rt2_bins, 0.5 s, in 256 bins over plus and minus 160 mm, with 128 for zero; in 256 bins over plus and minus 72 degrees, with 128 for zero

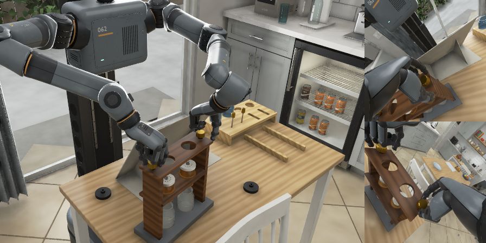R 593 -201 309, -1 -1 -100, 85 53 -1, 13, tips 17 25 123, 25 65 125, 6 45 64, -14 43 56. L 565 31 304, 3 0 -100, 99 17 3, 34, tips 17 -12 123, 27 -82 125, 6 -44 75, -13 -40 66. Base. Camera 1259 -702 937, -64 58 -51, 66 75 3

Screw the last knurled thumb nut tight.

0 128 128 128 128 128 128 255 128 128 128 128 128 128 128 128 128 128 128 128 128 128 128 129 128 121 164 128 128 128 128 129 128 128 128 128 128 128 128 128 128 128
